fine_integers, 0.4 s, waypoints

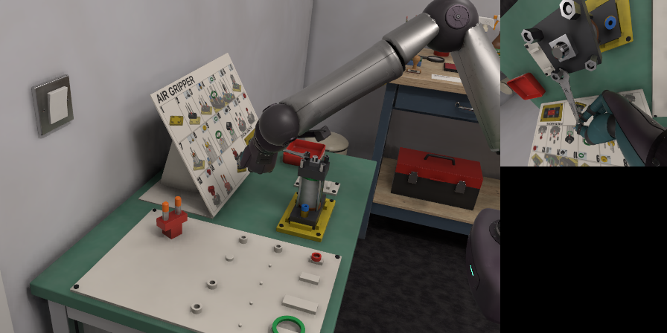R 634 -86 128, 50 -86 -9, -1 10 -100, 0, tips 16 38 124, 17 51 126, 7 45 63, -10 43 56, -22 42 51. Base. Camera 344 881 588, 27 -85 -46, -94 -33 6
63415,-8615,12821,-4987,20131,-18208,0,1610,3799,12394,1734,5109,12560,663,4486,6258,-984,4278,5619,-2183,4200,5101,0,0,0

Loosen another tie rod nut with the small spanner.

63246,-8620,12791,-4954,20126,-18217,0,1746,5106,11915,1889,3893,12146,661,4488,6250,-990,4267,5680,-2126,4133,5173,4,-8,0
